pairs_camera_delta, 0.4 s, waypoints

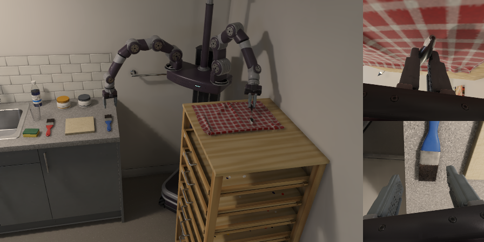R -517 -114 2408, -9 81 58, -88 20 -42, 68. L 413 -89 1948, -12 97 -22, 99 10 -7, 16. Camera 1334, 5 -85 -52

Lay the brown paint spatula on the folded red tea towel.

R: position x=+0 y=+0 z=+0 rotation rx=+0.0 ry=+0.0 rz=+0.1 | L: position x=-1 y=+6 z=+5 grip=-3
